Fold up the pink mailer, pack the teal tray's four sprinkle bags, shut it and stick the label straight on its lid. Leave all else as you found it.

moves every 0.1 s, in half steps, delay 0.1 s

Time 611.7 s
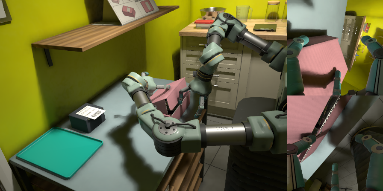C528 R545635467474596512588529463103t500442647i552530647m448530647e590560521 L502622494531550581464427558132t500575647i565462647m433471647e512606382

R496482497497504495500 Lm503475497
R496480497495504491500t500486498 L507514501m503475496
R496478497494506489500 Lm503474496
R496478497494504489500 Lm503473495
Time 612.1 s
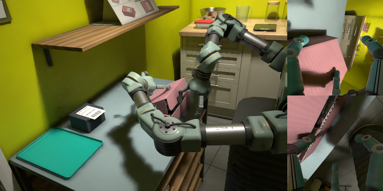C528 R545634466481598509589521460104t500440647i552530647m448530647e590561521 L502621494531549581464427558132t500575647i565463647m434469647e512606383

R496478500494504489500t500486497 Lm503473495
R496478502494502489500 Lm504472495
R498476501493500488500 Lm504472494
R499476503494500489500 Lm504471494
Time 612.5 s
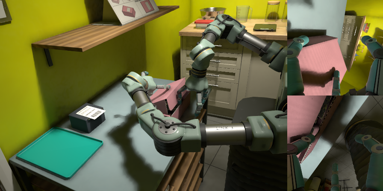C528 R545633466490599505590511457105t500439647i552530647m448530647e589562521 L502621494531549581463427558132t500575646i565463647m434468647e512606383

R499478503495500491500t500489498 Lm504470493
R498480501495502496500 Lm504470493
R498482501t500490498 Lm504469493
Rt500491498
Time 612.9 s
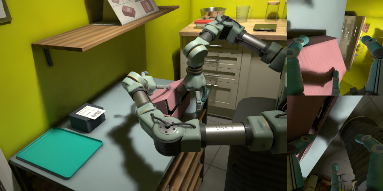C528 R545631466501600500591499457106t500437646i552530647m448530647e588563521 L502621494531549581463427558133t500575646i565463647m435465647e512606383

R499484503503500505500 Lm505469492
Rt500492498
hold
Rt500492498
